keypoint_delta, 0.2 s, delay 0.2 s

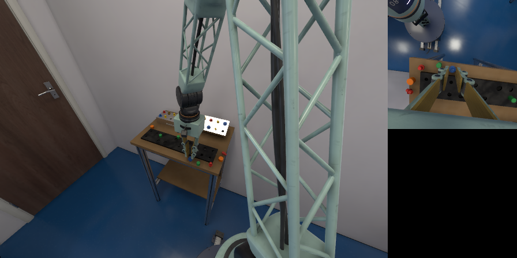R -20 580 505, 0 100 0, -91 0 41, 24. Base. Head -21 39. Camera 1523, 0 63 78, 100 0 0

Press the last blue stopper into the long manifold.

R499502500501500499501501499 E500500
